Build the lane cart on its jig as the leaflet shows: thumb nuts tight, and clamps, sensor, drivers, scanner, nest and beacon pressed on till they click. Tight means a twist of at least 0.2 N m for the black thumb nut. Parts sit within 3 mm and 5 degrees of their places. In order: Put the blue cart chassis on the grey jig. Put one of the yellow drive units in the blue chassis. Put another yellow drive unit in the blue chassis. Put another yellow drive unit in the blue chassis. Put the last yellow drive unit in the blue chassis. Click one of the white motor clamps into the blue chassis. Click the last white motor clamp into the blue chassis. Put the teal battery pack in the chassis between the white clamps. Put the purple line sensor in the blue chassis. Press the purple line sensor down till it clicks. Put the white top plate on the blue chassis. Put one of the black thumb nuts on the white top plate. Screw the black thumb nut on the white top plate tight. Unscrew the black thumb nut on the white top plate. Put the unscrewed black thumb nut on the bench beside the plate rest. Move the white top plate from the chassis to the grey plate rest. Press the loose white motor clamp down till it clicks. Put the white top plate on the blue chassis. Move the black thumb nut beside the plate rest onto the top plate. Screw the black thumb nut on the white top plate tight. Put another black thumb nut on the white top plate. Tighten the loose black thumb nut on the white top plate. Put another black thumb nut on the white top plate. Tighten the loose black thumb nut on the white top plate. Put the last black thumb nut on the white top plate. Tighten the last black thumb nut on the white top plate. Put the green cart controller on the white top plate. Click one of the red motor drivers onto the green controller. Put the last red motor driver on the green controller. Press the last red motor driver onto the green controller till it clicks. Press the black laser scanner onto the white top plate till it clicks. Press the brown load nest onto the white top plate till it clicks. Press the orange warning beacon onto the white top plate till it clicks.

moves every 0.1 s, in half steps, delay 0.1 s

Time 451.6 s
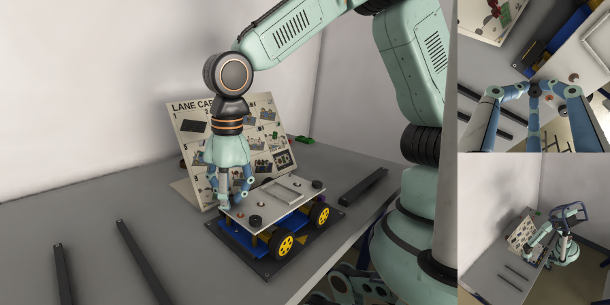C521 R500561357500600500570500428019t500484646i517509646m485510646e573458380

R502498500500618500500m515490491
R502500500500618500500
R502500500500616500500
R502498500500618500500
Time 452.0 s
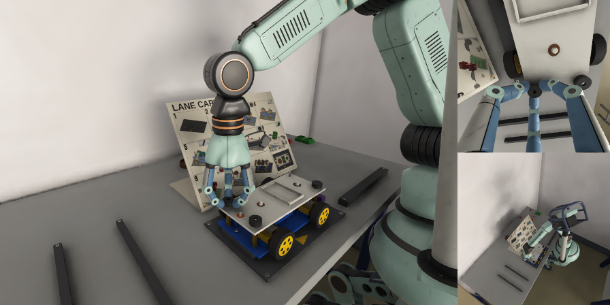C521 R500561357500600500488500401019t500484646i516509646m485509646e573458380

R502498498500618500500
R502500498500616500500
R502500498500616500500
R502498498500618500500
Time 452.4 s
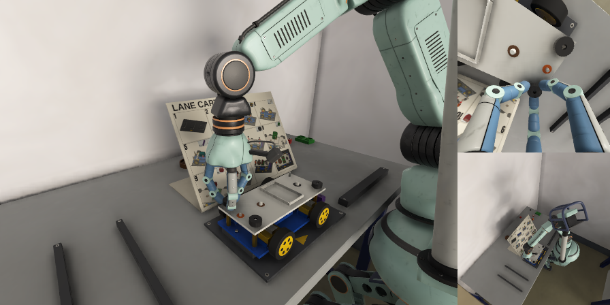C521 R501561357500600500415500447019t500484646i516509646m485509646e573458380

R500498498500618500500
R501500496500618500500
R501500496500618500500
R500500498500616500500
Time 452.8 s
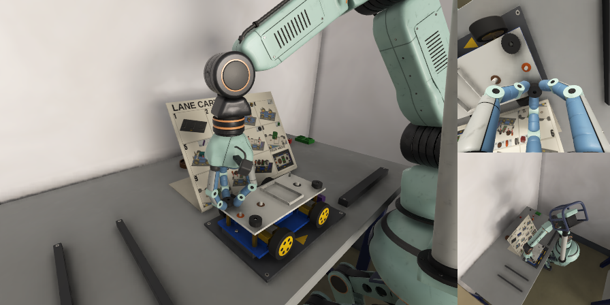C521 R501561357500600500405500533019t500484646i516509646m485509646e573458380

R498500498502618500500
R498498498502616500500
R498498498500614502500
R498500500500616502500
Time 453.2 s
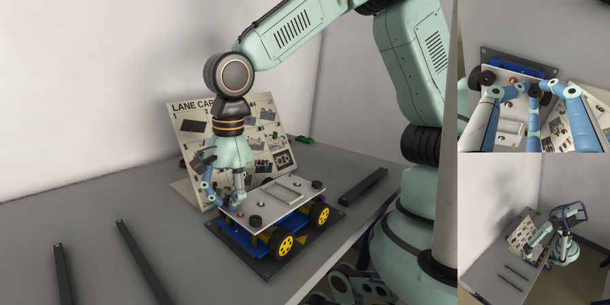C521 R501561356501600501465500594019t500484646i516509646m485509646e573458379

R498500500500616500500
R498500500500618500500
R498500500500616500500
R498500500502610500500
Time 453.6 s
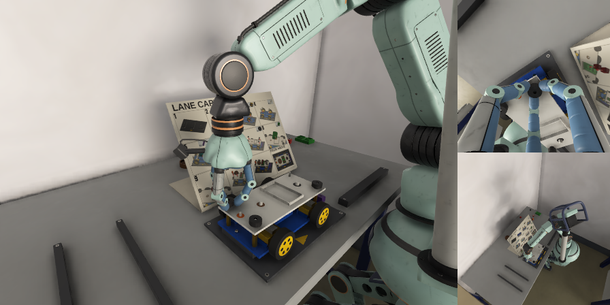C521 R500561356500600500550500586019t500484646i516509646m485509646e573458379

R498500500502566500500
R500500500500522500500
Rm515489491
hold
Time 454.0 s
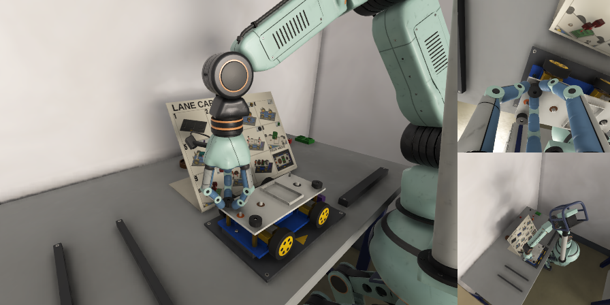C521 R500561356500600500587500549019t500484646i516509646m485509646e573458379

Rt500509496i488493494m511491494
R500498500500496500500t500503499i496498498m504497498
R500500500500492500500t500499500i501501500m499501500
R500500500500486500500t500497500i503502500m498502500
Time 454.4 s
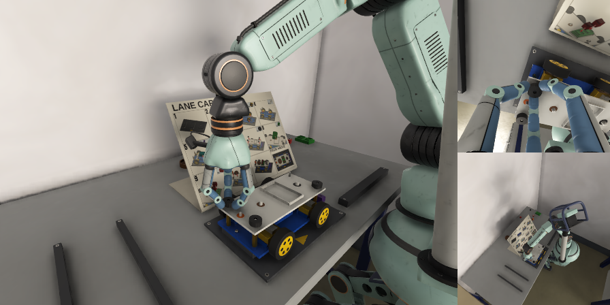C521 R500561356500600500586500550019t500484646i516509646m484509647e573458379

R500500500500476500500t500495500i504502500m496503500
R500500498500440500500
R500500498500404500500t500497500i501500500m498501500
R502500498500386500500t500498500m499500500
